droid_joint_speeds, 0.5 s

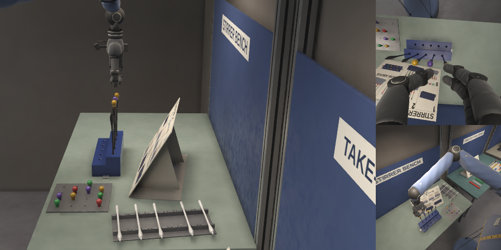R joints 108 9 -111 96 -70 16 104, 733 105 339, -1 0 -100, 29 96 -1, 20, tips 0 -22 177, 15 20 178, -15 21 178. Torso joints 911. Base. Camera 268 -1818 866, 36 87 -34, 93 -37 3

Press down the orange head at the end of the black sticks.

[-0.09, -0.07, -0.02, -0.09, 0.03, -0.06, -0.01, 0.87, 0.000, 0.000, 0.000, 0.000, 0.000, 0.000, 0.000, 0.000, 0.000, 0.001, 0.000, 0.000, -0.002]
